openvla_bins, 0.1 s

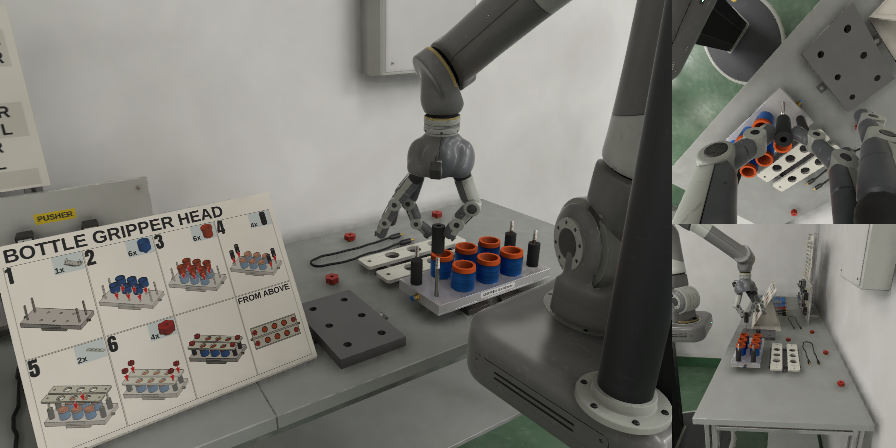R 186 6 908, 5 91 40, -95 -9 31, 18, tips 0 -22 175, 30 99 175, 0 19 178, -30 95 176. Base. Camera 524, -4 -93 -36

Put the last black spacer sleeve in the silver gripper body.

128 130 129 128 128 128 6 128 128 128 128 128 128 128 128 128 128 128 128 128 128 128
